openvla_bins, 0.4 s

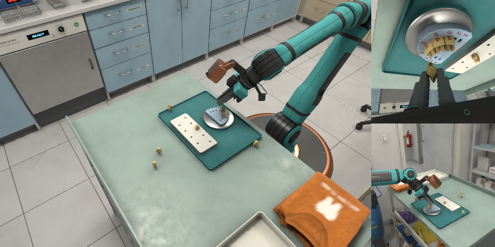R 135 -90 972, -60 47 65, -18 71 -68, 14. Camera 732, -1 -69 -72

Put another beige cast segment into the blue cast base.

128 136 135 128 131 128 1
